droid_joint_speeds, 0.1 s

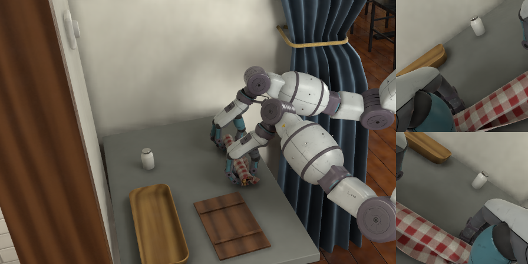R joints 39 22 -6 94 29 -78 -7, 760 -292 870, -1 0 -100, 96 27 -1, 23, tips 22 35 152, 30 78 154, 6 78 154. L joints 52 4 -50 92 -2 -96 63, 710 -105 871, -1 0 -100, -96 -27 1, 25, tips 22 -32 154, 30 -77 155, 5 -77 155. Torso joints 526. Base. Camera 653 1311 1912, 11 -85 -52, -99 -8 -9

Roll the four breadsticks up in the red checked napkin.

[0.00, 0.00, 0.00, 0.00, 0.00, 0.00, 0.00, 0.94, 0.000, 0.000, 0.000, 0.000, 0.000, 0.000, 0.000, 0.000, 0.000, 0.00, 0.00, 0.00, 0.00, 0.00, 0.00, 0.00, 0.92, 0.000, 0.000, 0.000, 0.000, 0.000, 0.000, 0.000, 0.000, 0.000, 0.000, 0.000, 0.000, 0.00]
